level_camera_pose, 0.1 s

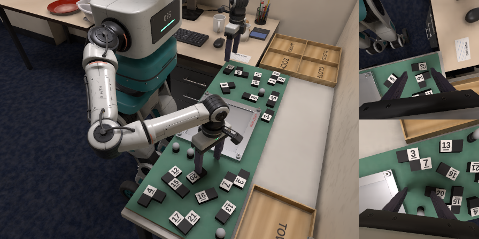R 94 750 513, -1 100 -1, -77 -1 -63, 78. L 246 681 1092, 0 100 -1, 54 1 84, 79. Base. Camera 788, 0 72 69, 100 1 0
R524688378499600499423499437078 L562670523500600499554501584079 B500500500

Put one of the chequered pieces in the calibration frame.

R523685378500600500423500436078
